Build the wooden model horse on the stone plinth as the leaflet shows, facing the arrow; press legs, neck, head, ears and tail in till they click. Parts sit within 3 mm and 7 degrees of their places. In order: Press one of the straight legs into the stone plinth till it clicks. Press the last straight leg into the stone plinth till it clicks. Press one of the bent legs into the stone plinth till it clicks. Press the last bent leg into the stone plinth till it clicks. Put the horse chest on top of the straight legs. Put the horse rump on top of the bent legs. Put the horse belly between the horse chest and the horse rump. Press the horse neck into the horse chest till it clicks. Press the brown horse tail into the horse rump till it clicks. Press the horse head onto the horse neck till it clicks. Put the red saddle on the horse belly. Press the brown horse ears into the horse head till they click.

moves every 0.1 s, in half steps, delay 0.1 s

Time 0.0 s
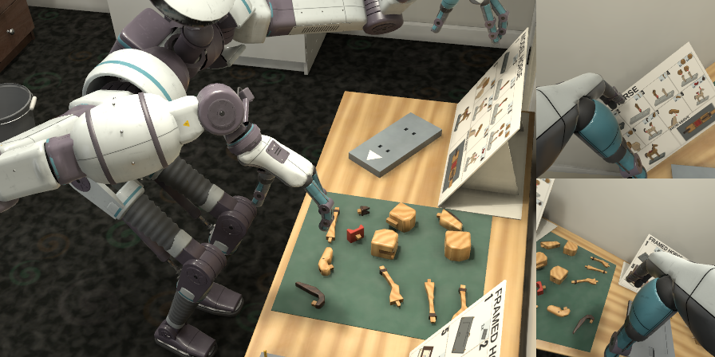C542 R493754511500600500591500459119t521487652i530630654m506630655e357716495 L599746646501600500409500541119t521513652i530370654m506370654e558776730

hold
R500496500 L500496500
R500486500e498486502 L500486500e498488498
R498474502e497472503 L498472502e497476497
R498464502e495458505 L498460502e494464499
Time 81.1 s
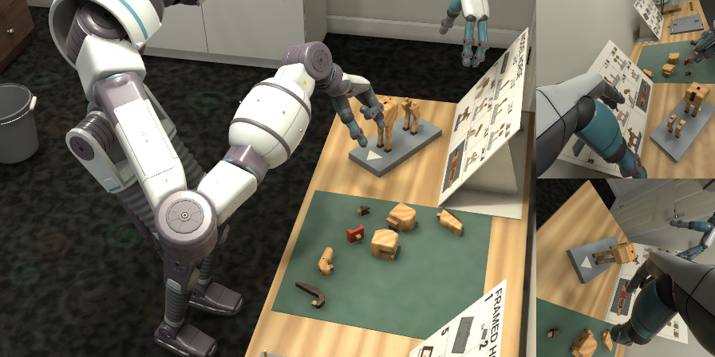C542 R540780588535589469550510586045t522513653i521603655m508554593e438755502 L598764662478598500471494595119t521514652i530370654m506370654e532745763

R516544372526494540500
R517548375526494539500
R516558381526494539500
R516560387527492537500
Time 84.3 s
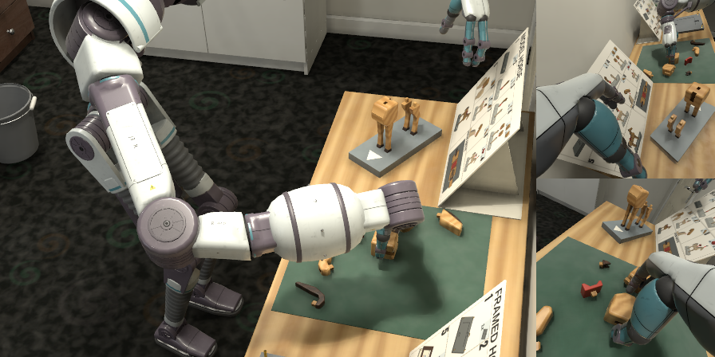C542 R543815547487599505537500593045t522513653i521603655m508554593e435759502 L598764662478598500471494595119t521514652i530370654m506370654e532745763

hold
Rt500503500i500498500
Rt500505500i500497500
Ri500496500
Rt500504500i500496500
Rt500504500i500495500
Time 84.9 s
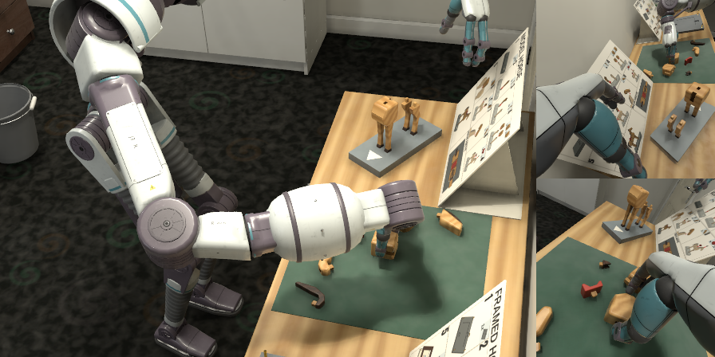C542 R543815547487599505537500593038t522518653i521599655m508554593e435759502 L598764662478598500471494595119t521514652i530370654m506370654e532745763

Rt500504500i500495500
Ri500494500
Rt500503500i501494500
Rt500499500i501493500
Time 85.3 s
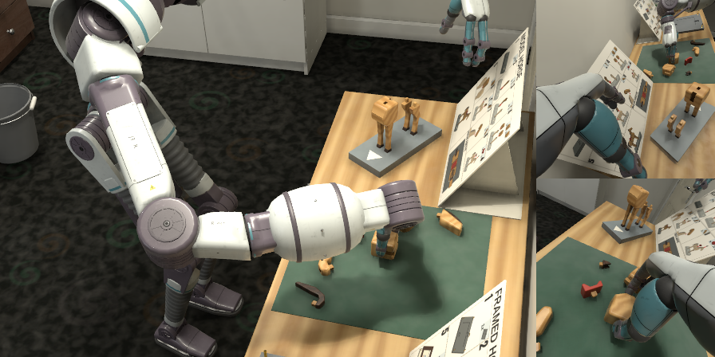C542 R543815547487599505537500593031t522521653i522592655m508554593e435759502 L598764662478598500471494595119t521514652i530370654m506370654e532745763

Ri501493500
Rt501509499i501490498m500500499
Rt501521497i502483496m501500496
Rt502530494i503477494
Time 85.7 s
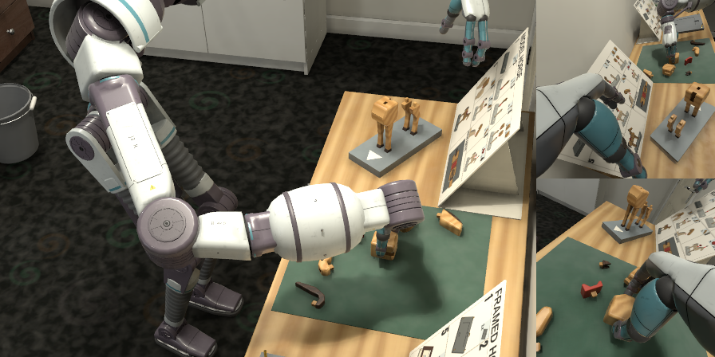C542 R543815547487599505537500593030t522521653i523589655m508554591e435759502 L598764662478598500471494595119t521514652i530370654m506370654e532745763

Rt502528494i503477494m500500496
Rt502529493i504474493m500500496
R500496500t502528494m500500496
R500492500m500500496
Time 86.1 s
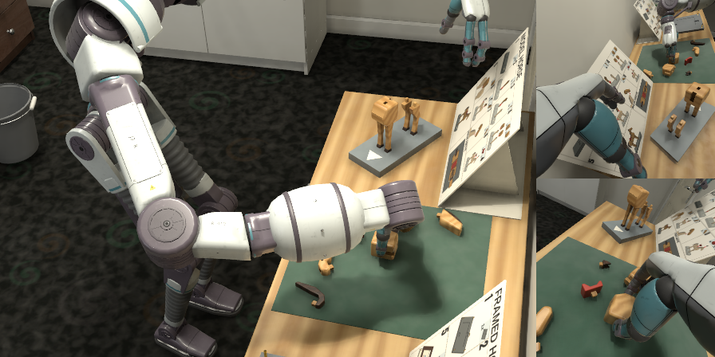C542 R543814547487599505537500593028t522523653i523589655m509554585e435759502 L598764662478598500471494595119t521514652i530370654m506370654e532745763

R500486500
R500480500i503474493m500500496
R502466509497502497500
R505448526489506494500
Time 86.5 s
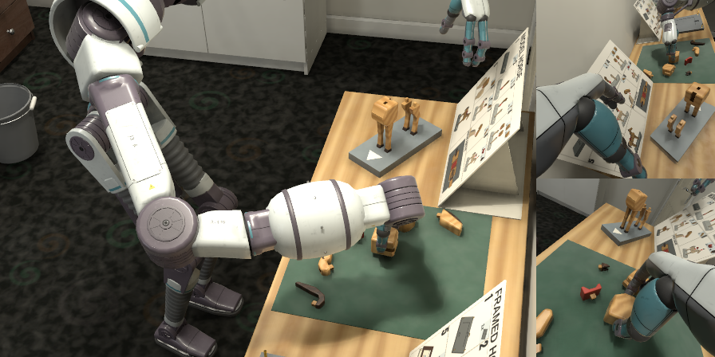C542 R544810548488599504537501593029t522523653i522589655m509554581e435758501 L598764662478598500471494595119t521514652i530370654m506370654e532745763

R511432552480510489500m500501498
R519424580472514486500
R525426602469516483500e542466503
R531432613467518483500e561468513
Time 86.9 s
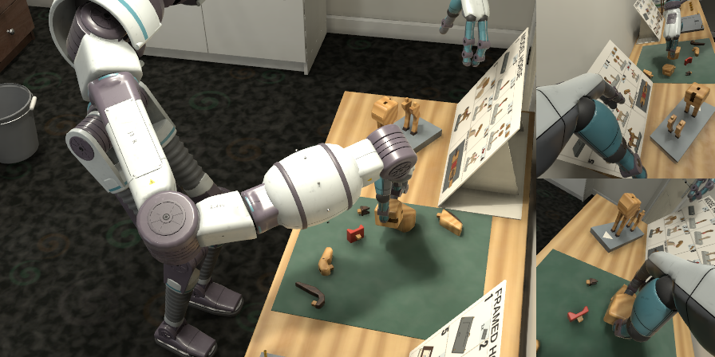C542 R548793565498599483549516586029t522523653i522589655m509555579e439752500 L598764662478598500471494595119t521514652i530370654m506370654e532745763

R530440617467518481500e576474527
R529446621468516477500
R528450623467514474500
R526454624467512472500
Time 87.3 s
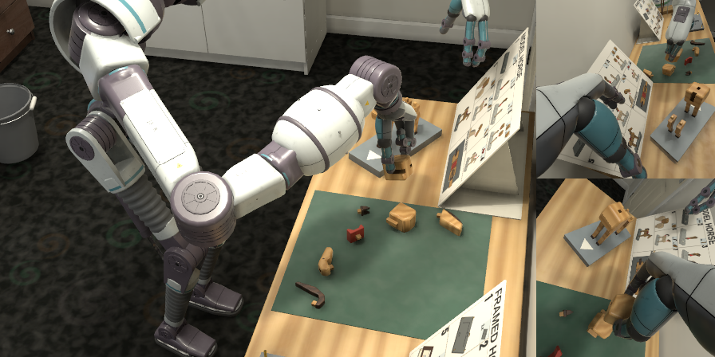C542 R555782590511591459562526574029t522523653i522589655m509555579e457747508 L598764662478597500471493595119t521514652i530370654m506370654e532745763

R526460626468510470500
R525466628466510466500
R525472630465508462500e607482601
R520480631466504460500e601482608
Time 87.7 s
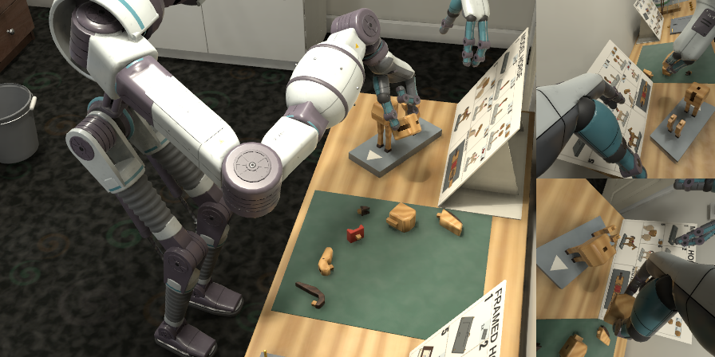C542 R561774616528573438574525563029t522523653i522589655m509555579e480744527 L598764662478597500471493595119t521514652i530370654m506370654e532745763

R517490627466500458500e590488614
R514502622469498454500e576496613
R512510613470494450500e562496608
R506524602472492451500e548502599
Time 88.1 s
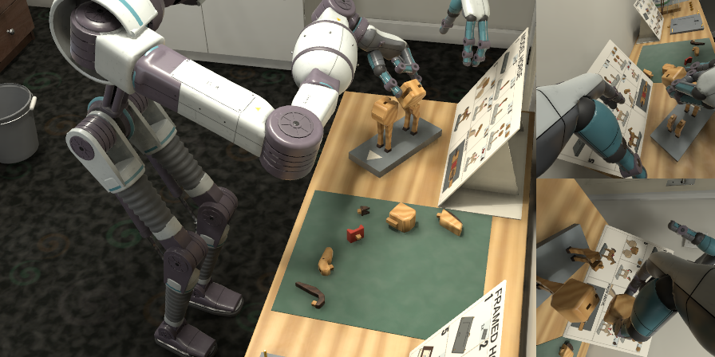C542 R565773641550545426579512560029t522523653i522589655m509555579e496742551 L598764662478597500471493595119t521514652i530370654m506370654e532745763

R504536583473490455500e535506581
R503546562476488460500e523510564
R504554538481488465500e511516541
R505556515486490472500e497530522
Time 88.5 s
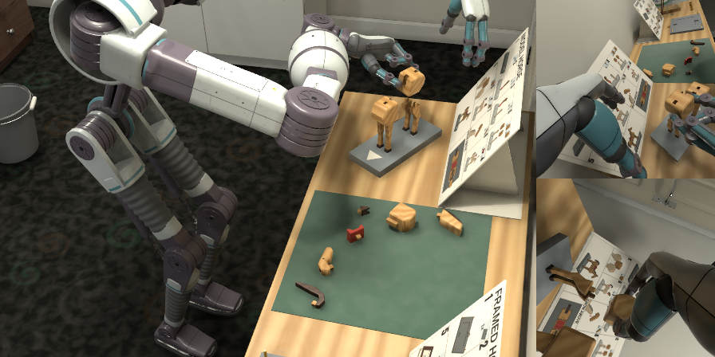C542 R566780652563520425577500564029t522523653i522589655m509555579e502744565 L598764662478598500471494595119t521514652i530370654m506370654e532745763

R505546503491494484500e490536508
R502524498495496493500
hold
hold
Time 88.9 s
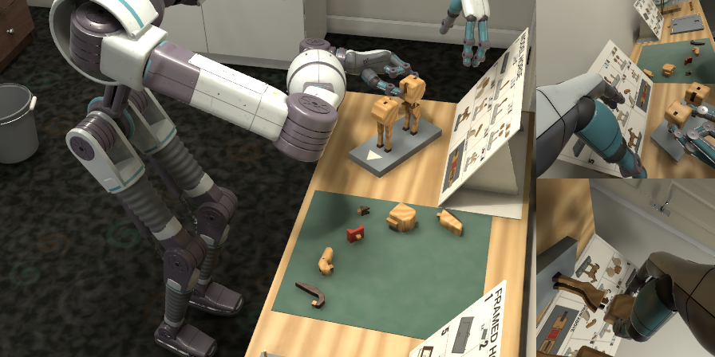C542 R566786653566512426575496567029t522523653i522589655m509555579e501749566 L598764662478598500471494595119t521514652i530370654m506370654e532745763

hold
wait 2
R502500498
hold
hold
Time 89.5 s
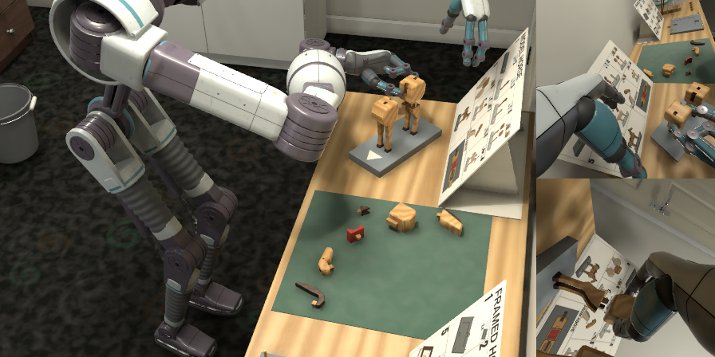C542 R567786653566512426575497567029t522523653i522589655m509555579e501749566 L598764662478598500471494595119t521514652i530370654m506370654e532745763

hold
R500502500500502500500
R498504500500504500500e493520505
R498506500e487532503
R498508500500502500500e485534501
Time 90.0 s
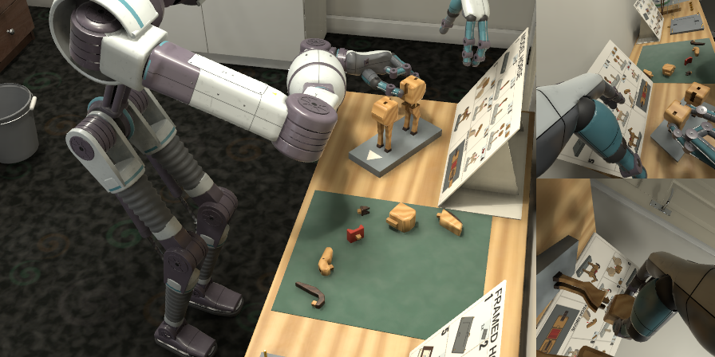C542 R567787653565512425576497565029t522523653i522589655m509555579e499753566 L598764662478598500471494595119t521514652i530370654m506370654e532745763

R500510500e490524500
R500512500
R500510500
R500512500
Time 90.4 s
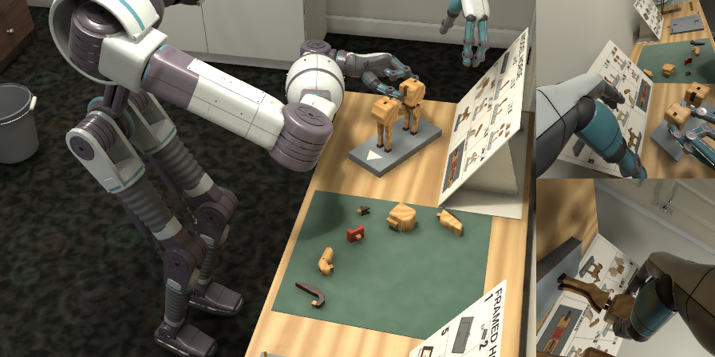C542 R567788653565512425576497565029t521523653i522589655m509555579e498756566 L598764662478598500471494595119t521514652i530370654m506370654e532745763

R500510500
R500508500
R500506500
R500506500
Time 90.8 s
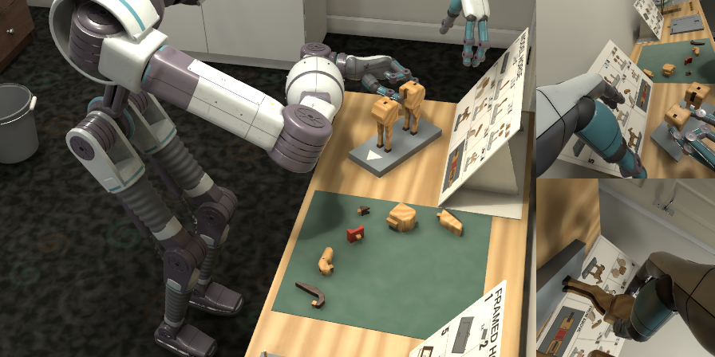C542 R567790653565512425576497565029t521523653i522589655m509555579e497757567 L598764662478598500471494595119t521514652i530370654m506370654e532745763

R498506500
R498506500
R500500500
hold
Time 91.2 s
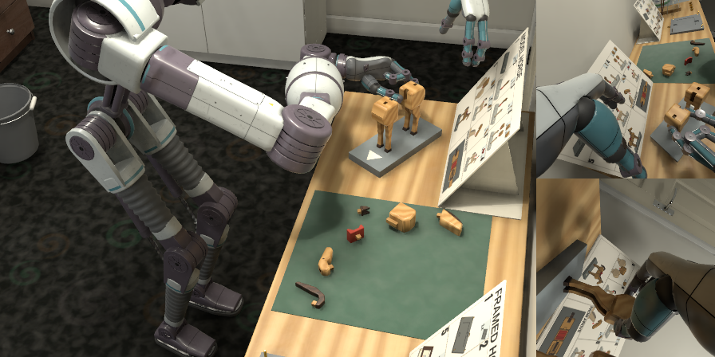C542 R567791653565512425576496565029t520523653i522589655m509555579e497757567 L598764662478598500471494595119t521514652i530370654m506370654e532745763

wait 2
Rt504528494m500501499
hold
Rt502517497i502484497
R500500500t500503500i500497500m500499501
Rt500499500i500501500
R500498500
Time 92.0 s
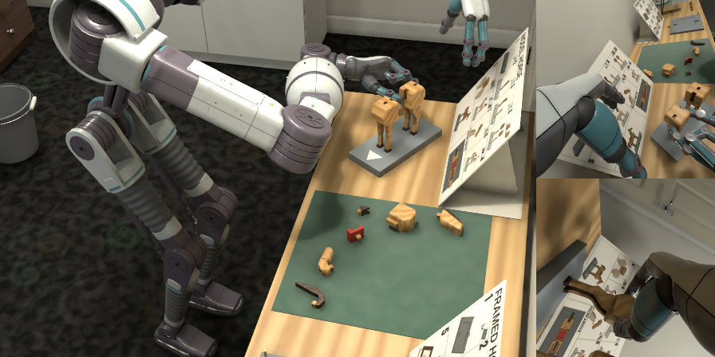C542 R567791653565512425576497565032t521521653i522591655m509555580e497757567 L598764662478598500471494595119t521514652i530370654m506370654e532745763

Rt500499500
R498498502i500500499
R495498505t500496500i500503500
R486496515t500493500i499509500m500499505e490528510
R478494524t500492500i499512500m500499508e480550516
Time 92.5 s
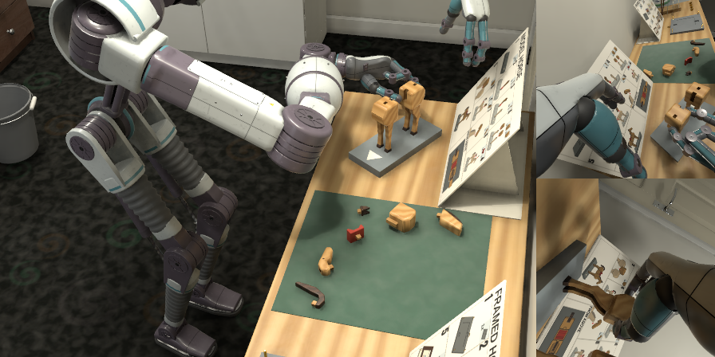C542 R565790654565512425576497565037t521517653i522595655m509555581e497759567 L598764662478598500471494595119t521514652i530370654m506370654e532745763

R472494533t501496500i500508500m500499509e476558524
R463488529502500498500i500503500m500500508e469562520
R443476510516502493500e451578500
R429466478529502490500i500499500m500501503e422598473
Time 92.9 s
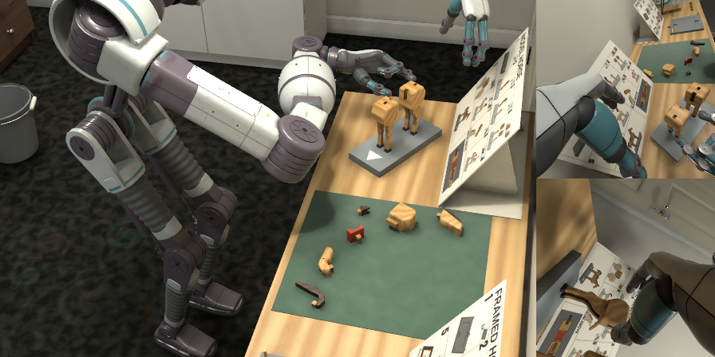C542 R559788659565514425576495565045t522513653i521603655m509554591e489773570 L599764662478598500471494595119t521514652i530370654m506370654e532745763

R425464439539502488500e390606441
R430468407544502487500e388576414
R442476389546504487500e400538396
R456484384545506489500e409516392
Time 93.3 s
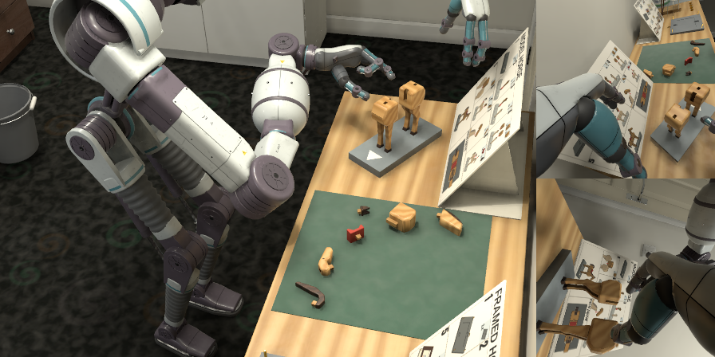C542 R543781642565534432576467556045t522513653i521602655m509554592e467789554 L598763662478598500471494595119t521514652i530370654m506370654e532745763

R469492379544510493500e406508396
R480496377543514499500e406502406
R490500375544518504500e410496417
R498508377546522506500e415494428
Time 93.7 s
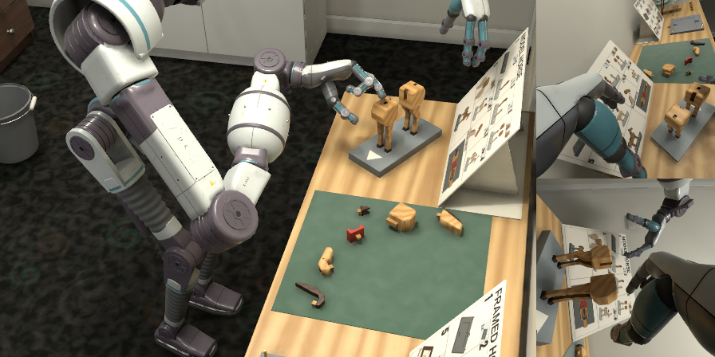C542 R538780620561552440579452539045t522513653i521602655m509554592e448790533 L599764662478598500471494595119t521514652i530370654m506370654e532745763

R508514381543526509500e428496443
R518518387541528511500e445496461
R526522397538530514500e464498478
R531524406535534516500e483502492
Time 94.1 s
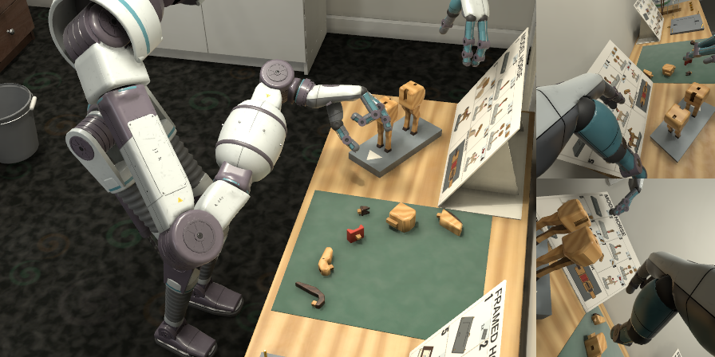C542 R541786593543577452588453503045t522513653i521602655m509554592e435789524 L598764662478598500471494595119t521514652i530370654m506370654e532745763

R533526415533536517500e501506506
R535528424530538521500e515508516
R537530434528538522500e529510527
R539530443526538522500e537510535
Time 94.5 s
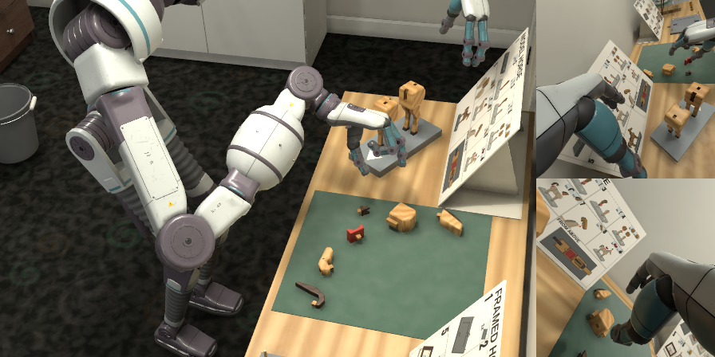C542 R547792577518592464590470469045t522513653i521602655m509555592e437790527 L598763662478598500471494595119t521514652i530370654m506370654e532745763

R539534451524540522500e542512540
R537534461520538519500e546508541
R531536472519534518500e545498528
R525536481515530516500e540496523
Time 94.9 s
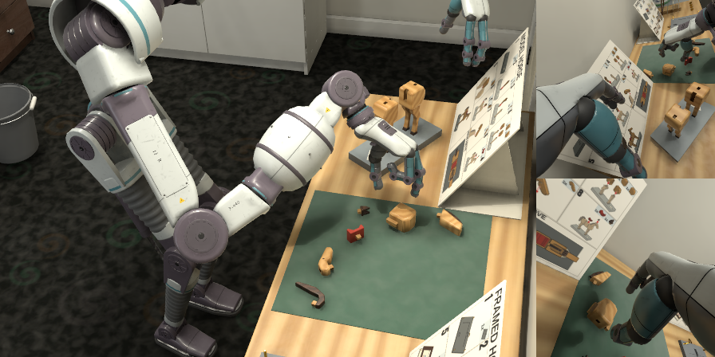C542 R553801568496598479581491442045t522513653i521602655m509555592e446792534 L598764662478598500471494595119t521514652i530370654m506370654e532745763

R519538488510526510500e527504524
R511536494507518508500
R505518497503508503500
hold
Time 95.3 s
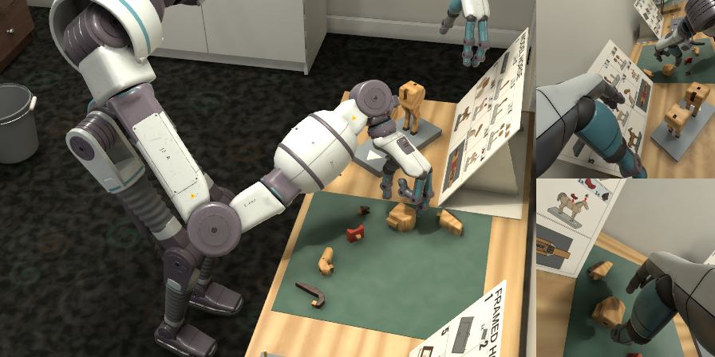C542 R556807567487598486572500431045t522513653i521602655m509555592e450793538 L599764662478598500471494595119t521514652i530370654m506370654e532745763

hold
hold
R500508500
R502516500
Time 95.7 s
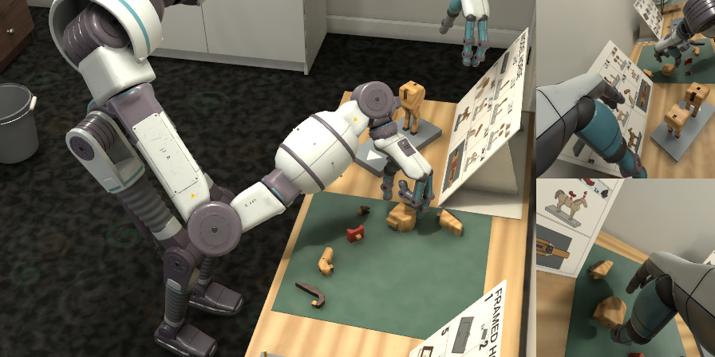C542 R556807567488598486572499431045t522513653i521602655m509555592e449793538 L598764662478598500471494595119t521514652i530370654m506370654e532745763

R502522500
R500524502
R498522502
R500520500
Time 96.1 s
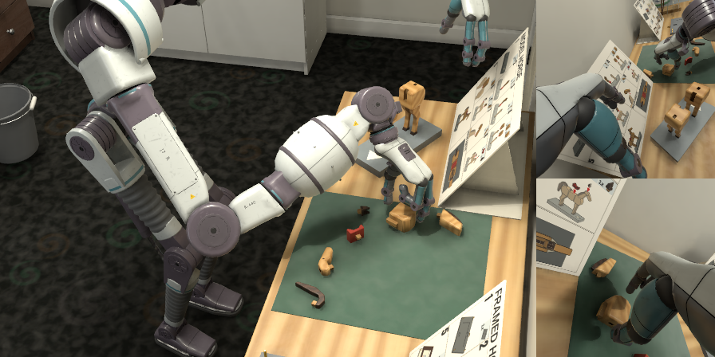C542 R556812567487598486572500431045t522513653i521602655m509555592e448795539 L598764662478598500471494595119t521514652i530370654m506370654e532745763

R500516500
R500512500
R500506500
hold
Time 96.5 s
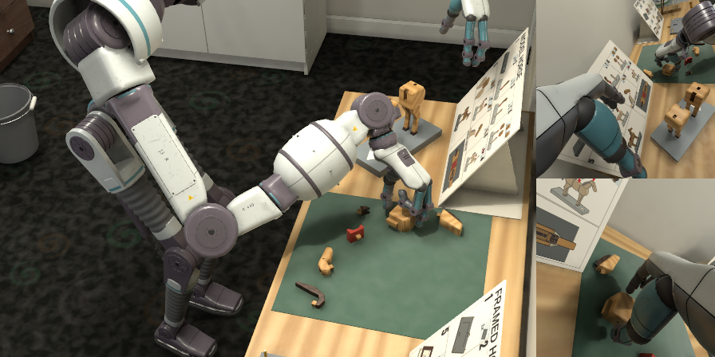C542 R556815567488598486572499431045t522513653i521602655m509555592e447796539 L598764662478598500471494595119t521514652i530370654m506370654e532745763

hold
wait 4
R500500502
hold
hold
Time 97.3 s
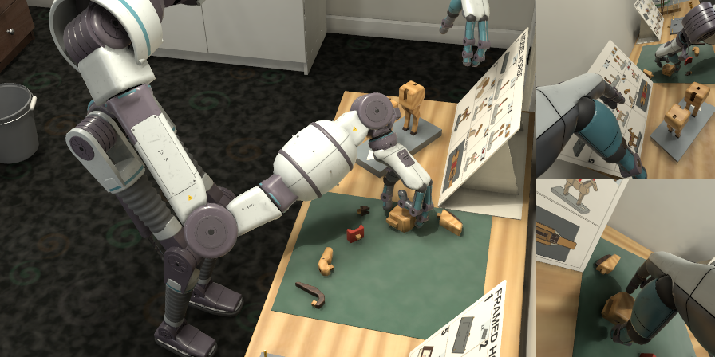C542 R556815567488598486572499431045t522513653i521602655m509555592e447796540 L598764662478598500471494595119t521514652i530370654m506370654e532745763

hold
Rt499503500i500497500
Rt499505500i500495500
Rt500505500i500495500
Rt500504500i500495500
Rt500504500i500495500
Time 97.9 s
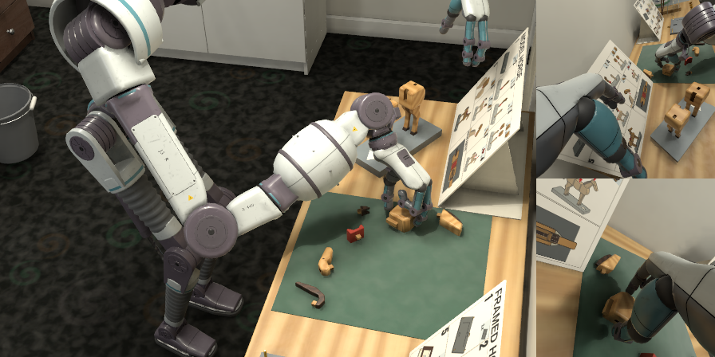C542 R556815567488598486572499431037t521518653i521597655m509554592e447796540 L598764662478598500471494595119t521514652i530370654m506370654e532745763

Rt500504500i500495500
Rt500504500i501495500
Rt500504500i500499500
Rt500504500i500501500
Rt501504499i501494499
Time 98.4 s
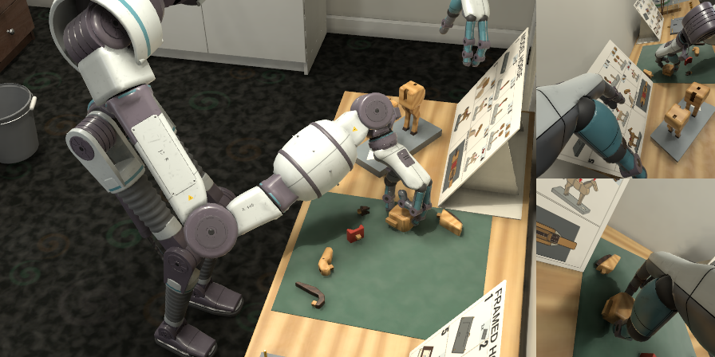C542 R556815567488598486572499431030t521523653i522593655m509555592e447796540 L598764662478598500471494595119t521514652i530370654m506370654e532745763

Rt501512498i502484498m500500497
Rt502520496i503476495m500499496
Rt502523495i503477495
Rt502525495i504476495m500500496
Rm500500496
